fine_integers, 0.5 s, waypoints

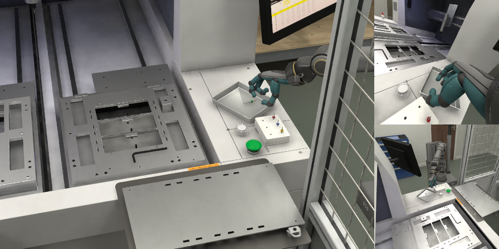R 437 -255 66, 45 9 -89, 43 -90 12, 13, tips 14 21 91, 15 56 92, 5 36 62. Camera 932 923 979, -20 -76 -62, -97 25 0
43684,-25483,6644,29535,7119,7373,1317,1383,2052,9070,1451,5608,9164,516,3650,6238

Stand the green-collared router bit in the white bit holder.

41699,-31858,2675,29819,4026,8399,1132,1482,2260,9037,1453,5637,9131,517,3649,6293
